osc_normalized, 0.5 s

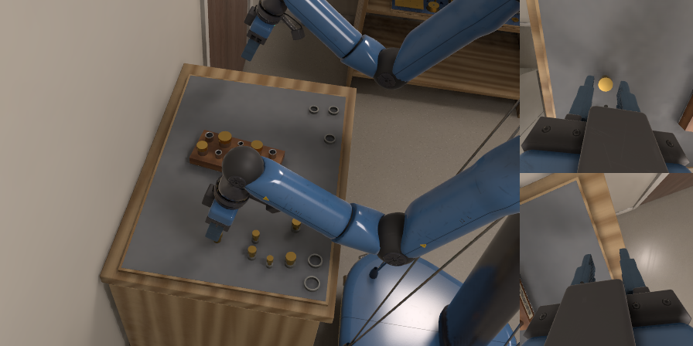R 611 -358 114, 34 -5 -94, -16 -99 0, 40. L 592 164 65, 24 -3 -97, -15 -99 0, 37. Base. Camera 435 811 1070, 7 -62 -78, -99 -16 4

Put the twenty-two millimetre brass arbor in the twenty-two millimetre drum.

[0.000, 0.000, 0.000, 0.000, 0.000, 0.000, 0.15, -0.002, 0.002, -0.115, 0.000, 0.000, 0.000, 0.21, 0.000, 0.000, 0.000]
